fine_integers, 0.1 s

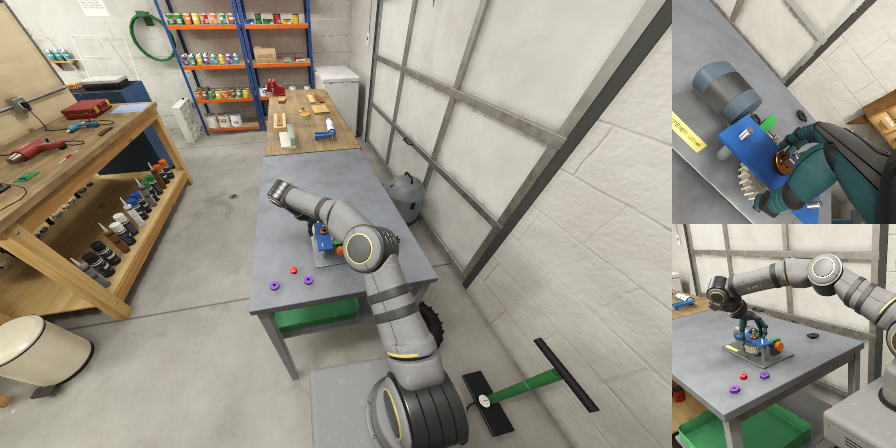R 562 113 73, 0 0 -100, 5 -100 0, 63, tips 13 1 104, 20 77 105, 6 77 105. Base. Camera 22 147 627, 72 -11 -69, -15 -99 0
56171,11301,7282,-31396,-709,-26,6261,1306,142,10417,1992,7663,10533,572,7663,10464,0,0,0

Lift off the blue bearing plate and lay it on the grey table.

56164,11301,7317,-31388,-714,-32,5441,1306,742,10417,1992,7263,10533,572,7263,10464,10,-8,-2
